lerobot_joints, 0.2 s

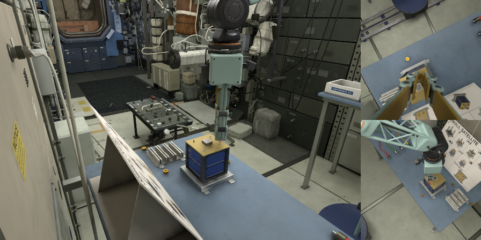R joints 17 43 91 0 46 -164, 834 -252 990, -1 1 -100, 56 83 0, 16. Torso joints 152. Camera 1262 250 1327, -45 -79 -42, -87 50 -1
{"j1.pos": 17.5, "j2.pos": 43.1, "j3.pos": 91.0, "j4.pos": 0.3, "j5.pos": 46.5, "j6.pos": -163.8, "grip.pos": 9, "t1.pos": 152.2}

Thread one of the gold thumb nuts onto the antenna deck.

{"j1.pos": 17.4, "j2.pos": 43.1, "j3.pos": 91.5, "j4.pos": -0.1, "j5.pos": 45.6, "j6.pos": -163.3, "grip.pos": 5, "t1.pos": 152.3}
